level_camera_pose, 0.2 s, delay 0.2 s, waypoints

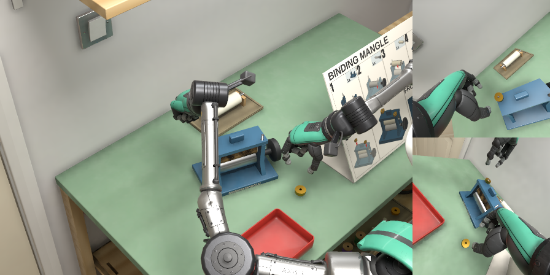R 228 1044 974, 0 100 0, -86 0 50, 26, tips 15 18 125, 16 75 126, 6 44 74, -10 40 66, -21 39 59. L -8 958 1018, 10 99 7, 48 2 -88, 32, tips 15 -15 124, 15 -79 125, 6 -44 74, -10 -40 66, -22 -39 60. Base. Camera 1967, 0 70 71, 100 -1 0
R557761493500600500414500550026t500500500i500500500m500500500r500500500l500500500 L498740504510599507548502412032t500500500i500500500m500500500r500500500l500500500 B500500500

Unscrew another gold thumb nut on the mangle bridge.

Rr500500499 L502737507501600500543500410033i500501500m500500501r500500499
